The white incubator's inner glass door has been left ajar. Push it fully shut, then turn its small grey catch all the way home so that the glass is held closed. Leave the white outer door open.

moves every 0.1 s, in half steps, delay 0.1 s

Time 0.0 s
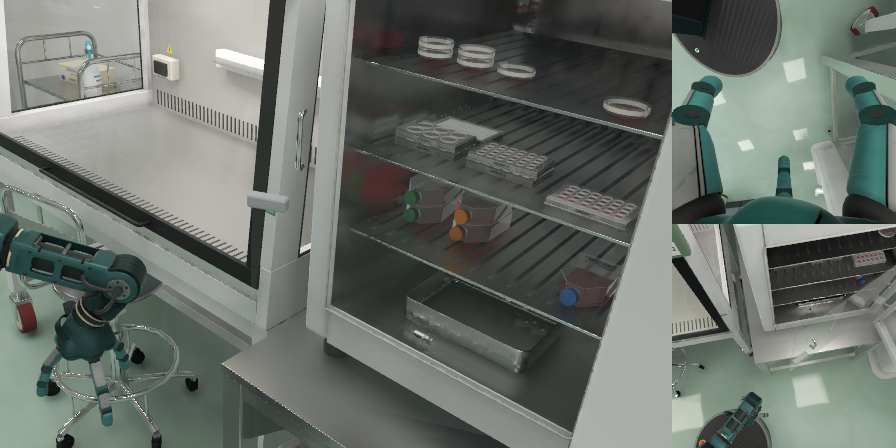C527 R412704482500600500600500509148t500416653i573542653m427542653e369620481

hold
R511494493504498495500t500506500i495497500m505497500
R528486482507494488500t500512500i490494500m510494500
R545476470512490482500t500511500i490494500m510494500
R562468460518488476500t500509500i491495500m509495500
R568458455519486471500t500506500i491495500m509495500
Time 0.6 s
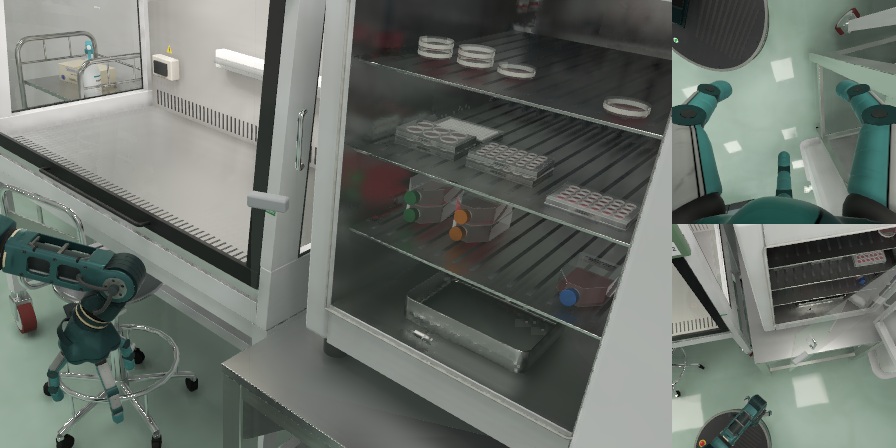C527 R419700478510599508598489514129t500427653i563536653m437536653e368620479

R568452458519486471500t500505500i491495500m509495500
R564448460519486471500t500505500i491495500m509495500
R563442459519486471500t500507500i491495500m509495500
R561436457517484470500t500508500i490495500m509495500
R563434459517484470500t500508500i490494500m510494500
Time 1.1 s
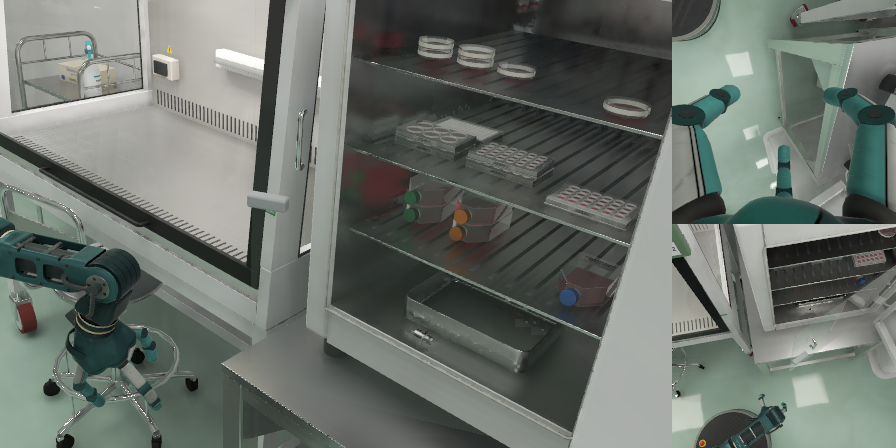C527 R437686467533590528589460522102t500437653i550529653m450529653e371619474

R562432460519484471500t500508500i490494500m510494500
R559430460519484471500t500508500i490494500m510494500
R554428459519484471500t500508500i490494500m510494500
R553428461519484471500t500508500i490494500m510494500
R554424459517484470500t500511500i495497500m505497500
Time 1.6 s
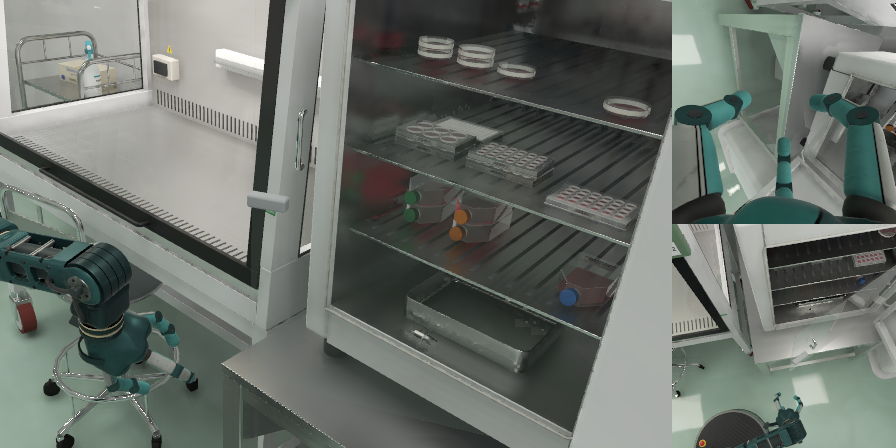C527 R454667457549572549571434525072t500449653i535520653m465520653e378616465

R557420456517484470500t500512500i496498500m504498500
R553418458517484473500t500512500
R546420460517484473500t500509498i487492496m514492496
R542416465519482471500t500502500i499500500m501499500
R540410468519482471500t500501500m499501500
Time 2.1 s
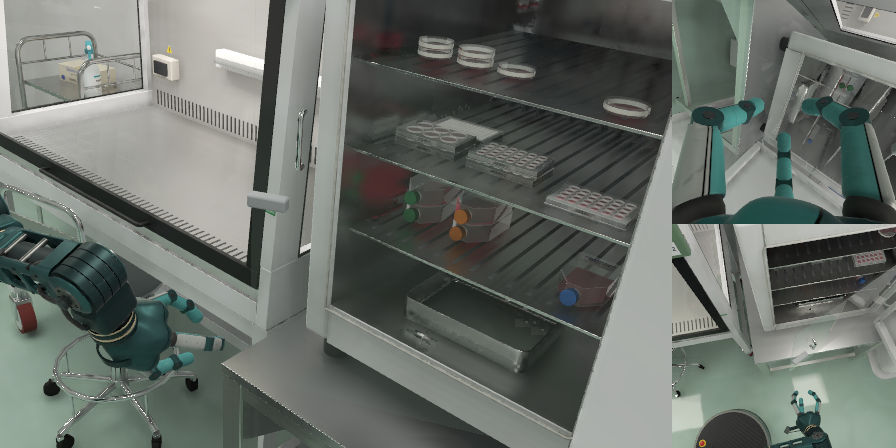C527 R468644446556548567547415522046t500466652i525515651m475515652e389607452

R540404473519484471500
R541406482519484471500
R540406492519484471500
R540406502519482471500
R537412512517484473500
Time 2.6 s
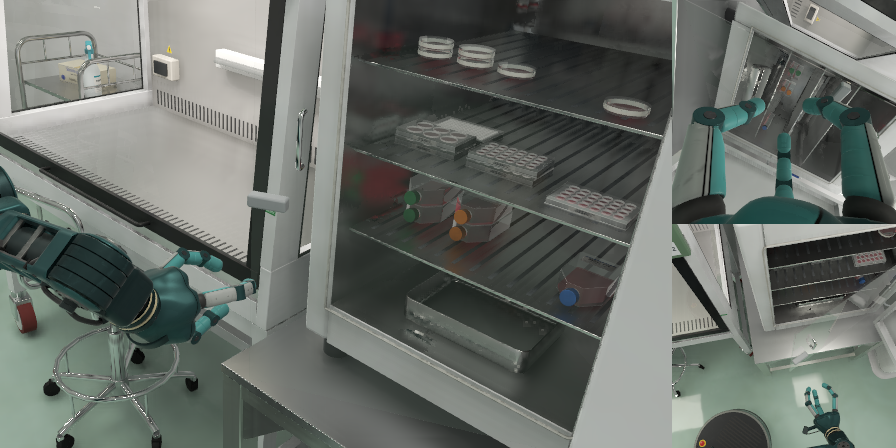C527 R479618442553520582519403511052t500466653i529517653m471517652e399593439

R533422520516486477500
R526438522512488482500
R520452519510490485500
R513470513506494492500
R506486505503498497500
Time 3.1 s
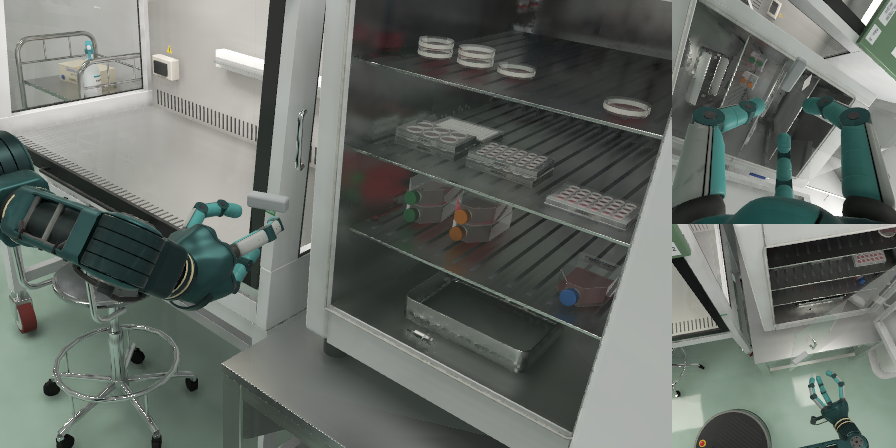C527 R486600447545500589501400500052t500466653i530517653m471517652e407582435

hold
hold
R499502502
R500502516
R503502531
R504504552
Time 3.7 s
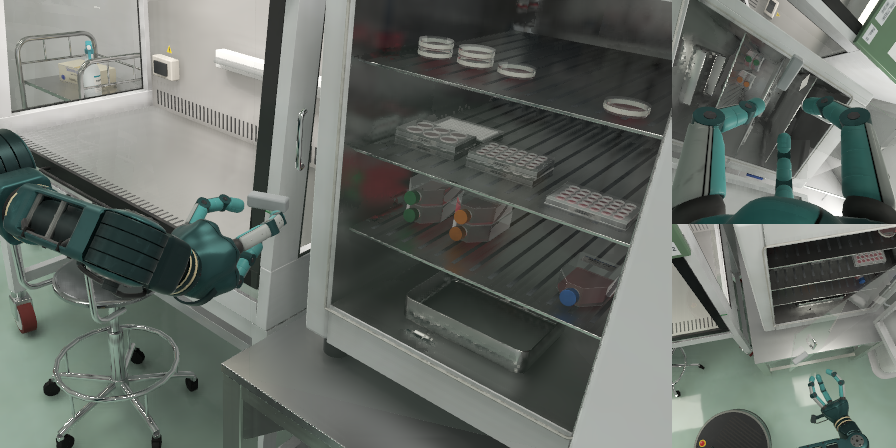C527 R486599448545500589500400500052t500466653i530517653m471517652e407582436

R503504565
R505504572
R509502570
R514500571500502500500
R517500571500504500500
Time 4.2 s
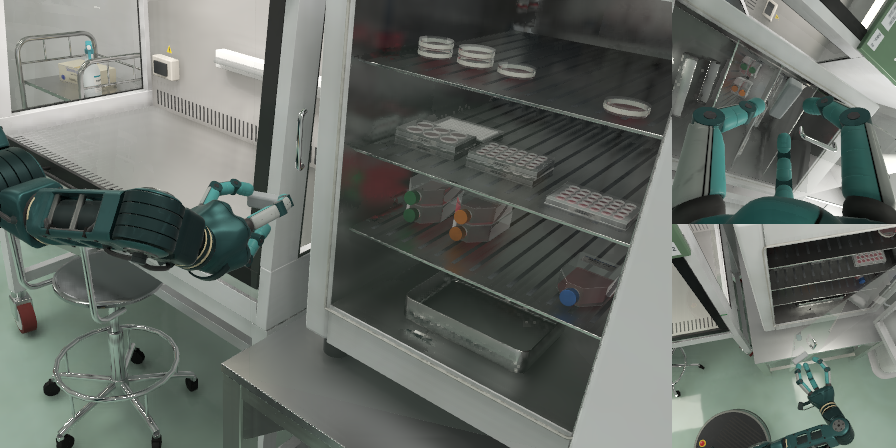C527 R488600465545500589500400500052t500466653i530517653m471517652e405592446

R518502572500506500500
R518502572500508500500
R518500572501508498500
R521500569501508498500
R524500569500510500500
